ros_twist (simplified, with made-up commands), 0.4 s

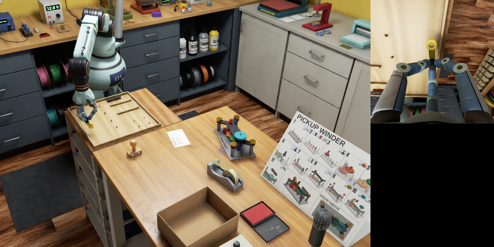R 325 -577 887, -1 -2 -100, -80 -60 2, 10, tips 0 -13 146, 11 7 146, -11 7 145. Base. Camera 1424 -1591 1824, -41 72 -56, 87 50 1

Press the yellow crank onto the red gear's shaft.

twist: {linear: {x: -0.054, y: 0.016, z: 0.032}, angular: {x: 0.01, y: 0.00, z: 0.65}}
gripper: {position: 0.000}
thumb: {thumb_x: 0.000, thumb_y: 0.000, thumb_z: 0.000}
index: {index_x: 0.000, index_y: 0.000, index_z: 0.000}
middle: {middle_x: -0.002, middle_y: -0.001, middle_z: 0.003}
cmd_vel: {linear: {x: 0.000, y: 0.000}, angular: {z: 0.000}}
